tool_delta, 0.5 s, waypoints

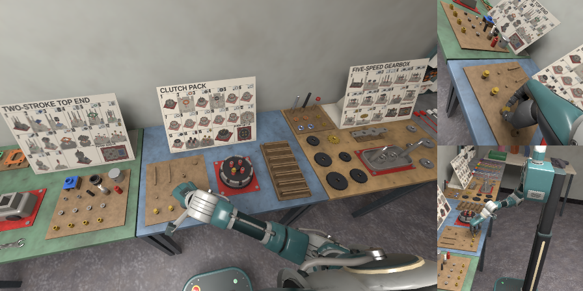R -127 686 245, -3 100 4, -68 -5 73, 1, tips 16 35 125, 16 57 126, 6 44 66, -10 42 58, -21 40 53. Base. Head -11 53. Camera 1527, 0 80 60, 100 0 0

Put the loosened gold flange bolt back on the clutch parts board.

R500500499500500500505t500496500i500504500m500500500r500500500l500499501 B500500500
